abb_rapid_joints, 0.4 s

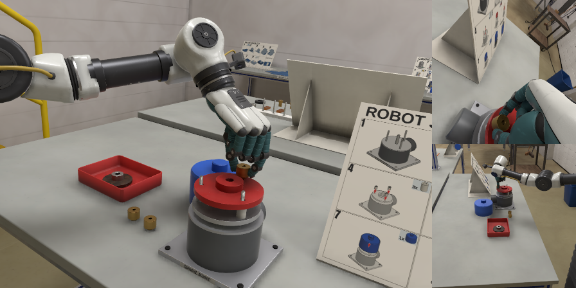R joints 69 28 29 -23 -83 65, 566 -622 152, 0 0 -100, -1 -100 0, 8, tips 15 31 124, 16 64 125, 7 45 63, -10 42 56, -22 42 51. Torso joints 337. Base. Camera 80 -902 387, 77 54 -33, 60 -80 8
MoveAbsJ [69.4,28.1,29.5,-23.0,-83.0,65.3], vmax, fine, tool0;
g_MoveTo 8.3;
Set_thumb [14.8,31.1,123.8];
Set_index [15.9,64.1,125.1];
Set_middle [6.5,44.6,62.7];
Set_ring [-10.4,42.2,56.3];
Set_little [-21.7,41.9,51.1];
Set_torso [336.8];
Set_base [0.0,0.0,0.0];

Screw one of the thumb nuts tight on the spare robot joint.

MoveAbsJ [69.5,28.1,29.4,-23.0,-83.0,65.2], vmax, fine, tool0;
g_MoveTo 15.5;
Set_thumb [14.5,27.1,123.9];
Set_index [15.6,69.5,125.3];
Set_middle [6.5,44.6,63.0];
Set_ring [-10.2,42.2,56.2];
Set_little [-21.1,41.2,51.9];
Set_base [-0.1,0.0,0.0];
